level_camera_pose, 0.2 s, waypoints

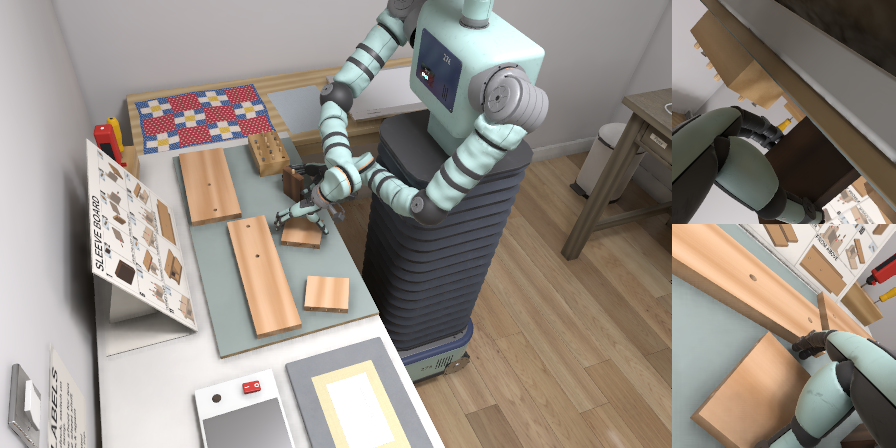R -42 979 958, 0 100 0, -100 0 10, 81, tips 13 -24 95, 18 102 96, 4 103 98. L -70 949 1110, -72 8 -69, 69 -1 -72, 64, tips 12 2 104, 17 -74 105, 3 -75 105. Base. Camera 1867, 3 70 71, 100 -5 0
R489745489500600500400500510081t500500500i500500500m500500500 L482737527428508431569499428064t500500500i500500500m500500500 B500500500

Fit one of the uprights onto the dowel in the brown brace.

R489746489501600500400501508081 L483738527428506431569499428050t502461495i500526497m500514498
